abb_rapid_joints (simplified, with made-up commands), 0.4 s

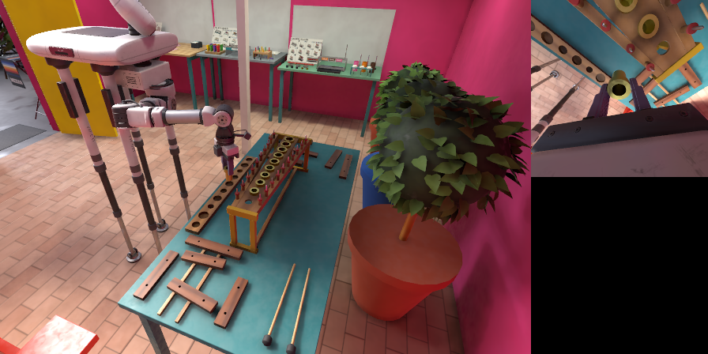R joints 76 104 -86 95 -76 92 -36, 708 -243 311, 0 0 -100, 82 -57 0, 36. Torso joints 660. Base. Camera 1175 -1061 933, -29 76 -58, 93 36 1
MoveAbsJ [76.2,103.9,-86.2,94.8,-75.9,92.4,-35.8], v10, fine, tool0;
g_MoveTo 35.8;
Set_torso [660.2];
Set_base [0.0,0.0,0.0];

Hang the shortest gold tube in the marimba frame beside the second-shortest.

MoveAbsJ [62.5,104.0,-88.7,69.6,-77.2,95.7,-47.3], v300, fine, tool0;
g_MoveTo 22.5;
Set_base [0.2,0.0,0.0];
